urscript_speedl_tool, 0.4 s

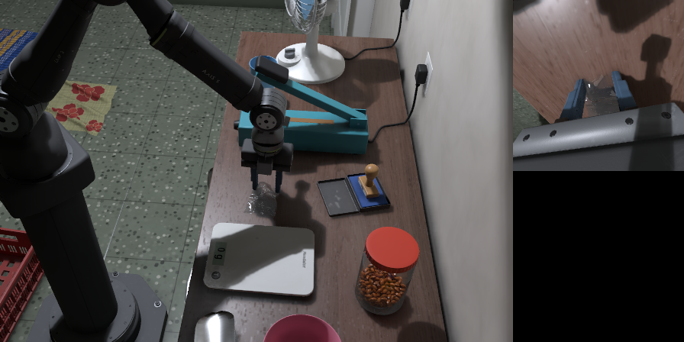R 28 926 902, 0 100 0, 99 0 -16, 43. Camera 1759, 0 70 72, 100 0 0

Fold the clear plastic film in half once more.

speedl(in_tool([0.002, -0.011, 0.001, 0.00, 0.00, 0.03]), a=5)
rq_move(131)
